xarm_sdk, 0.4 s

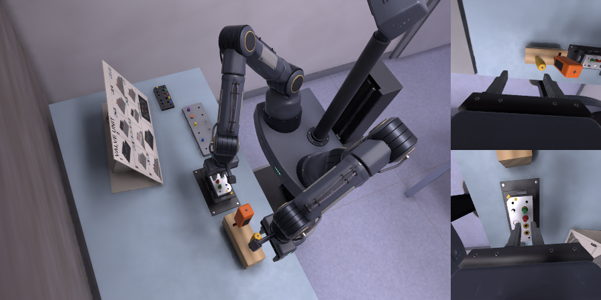R 416 13 135, 1 0 -100, 100 -1 1, 20. L 408 330 282, 0 -1 -100, 0 -100 1, 76. Base. Camera 773 490 1349, -30 -40 -86, -90 42 12
right.set_servo_cartesian([415.8, 12.7, 135.4, 179.7, 0.1, 89.3])
right.set_gripper_position(152)
left.set_servo_cartesian([407.6, 330.0, 282.2, 179.7, 0.2, -0.2])
left.set_gripper_position(586)
base.move(0.0, 0.0, 0.0)

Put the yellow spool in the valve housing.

right.set_servo_cartesian([402.4, -58.9, 146.9, 179.7, 0.1, 89.3])
right.set_gripper_position(187)
left.set_servo_cartesian([407.4, 329.7, 282.4, 179.7, 0.2, -0.2])
base.move(-0.1, 0.0, 0.0)
